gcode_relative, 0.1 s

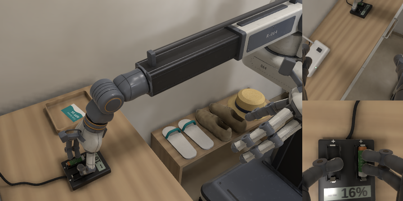R 844 -201 37, 43 -12 -89, 3 -99 15, 25, tips 0 -22 130, 12 21 131, -12 21 131. L 578 110 295, 55 -44 -71, -80 -52 -30, 126, tips 0 75 145, 12 -74 147, -12 -74 147. Camera 914 308 662, -41 -65 -64, -85 53 0

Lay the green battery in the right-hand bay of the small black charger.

T1 G91 G1 X-2.7 Y0.3 Z14.4 A0.0 B0.0 C0.0 S25.9
